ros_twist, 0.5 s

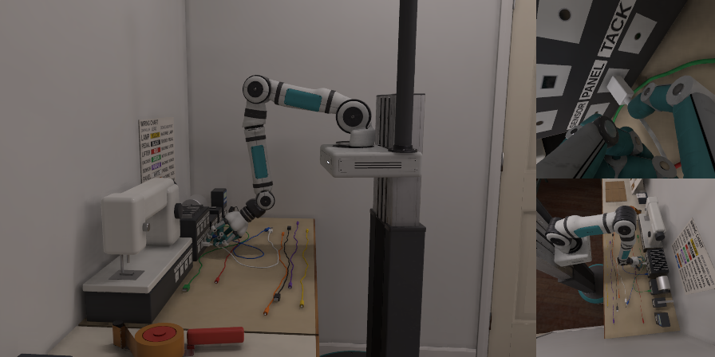R 566 -64 51, 77 5 -63, -56 51 -65, 28, tips 0 25 112, 16 -5 136, -17 -16 82, -10 14 137, -27 -8 147. Base. Camera 384 1657 561, -1 -99 -15, -100 1 0

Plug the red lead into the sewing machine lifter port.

twist: {linear: {x: -0.034, y: 0.124, z: 0.037}, angular: {x: 0.00, y: 0.08, z: 0.62}}
gripper: {position: 0.032}
thumb: {thumb_x: 0.000, thumb_y: 0.000, thumb_z: 0.000}
index: {index_x: 0.006, index_y: -0.003, index_z: 0.003}
middle: {middle_x: 0.000, middle_y: 0.000, middle_z: 0.000}
ring: {ring_x: -0.004, ring_y: 0.004, ring_z: 0.002}
little: {little_x: 0.000, little_y: 0.000, little_z: 0.000}
cmd_vel: {linear: {x: 0.000, y: 0.000}, angular: {z: 0.000}}
